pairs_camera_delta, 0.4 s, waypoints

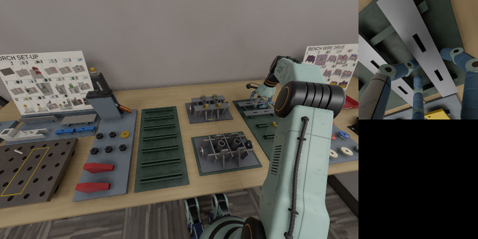R 478 -90 746, 1 64 77, 80 -47 38, 41, tips 0 -8 147, 42 24 146, -25 15 146. Base. Camera 536, 0 -64 -77

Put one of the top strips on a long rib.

position x=+0 y=+0 z=+0 grip=-29 thumb thumb_x=+0 thumb_y=+14 thumb_z=-9 index index_x=-23 index_y=-13 index_z=-5 middle middle_x=+20 middle_y=-11 middle_z=-9 | base forward=+0 left=+0 turn_left=+0.0
